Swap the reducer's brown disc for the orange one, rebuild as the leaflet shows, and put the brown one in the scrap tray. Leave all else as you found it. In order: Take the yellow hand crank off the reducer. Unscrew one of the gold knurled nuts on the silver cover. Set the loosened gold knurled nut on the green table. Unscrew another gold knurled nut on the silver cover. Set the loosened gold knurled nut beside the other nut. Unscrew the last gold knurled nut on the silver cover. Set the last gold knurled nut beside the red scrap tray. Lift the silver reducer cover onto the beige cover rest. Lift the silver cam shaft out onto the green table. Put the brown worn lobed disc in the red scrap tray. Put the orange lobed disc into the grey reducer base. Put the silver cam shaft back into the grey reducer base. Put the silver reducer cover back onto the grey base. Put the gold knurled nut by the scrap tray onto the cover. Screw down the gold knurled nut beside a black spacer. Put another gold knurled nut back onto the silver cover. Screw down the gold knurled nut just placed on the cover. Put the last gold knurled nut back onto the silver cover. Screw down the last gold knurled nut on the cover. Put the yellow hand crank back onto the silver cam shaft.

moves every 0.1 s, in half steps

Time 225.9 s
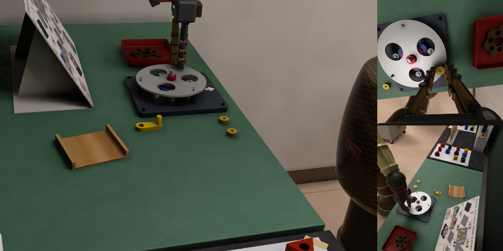C531 R508655598500600500482500598026e586518576

R504498498500520502500
R504498498500458500500
R502498500502412500500
R502498500502390500500
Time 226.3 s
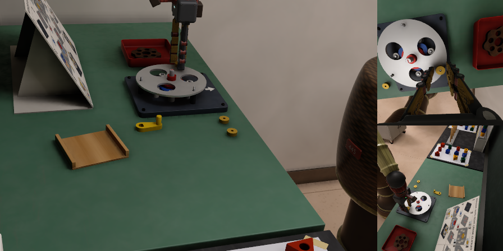C531 R508655598500600500471500596034e586518576

R504496498500386500500
R504496498500386500500
R502496498500386500500
R502496498500386500500
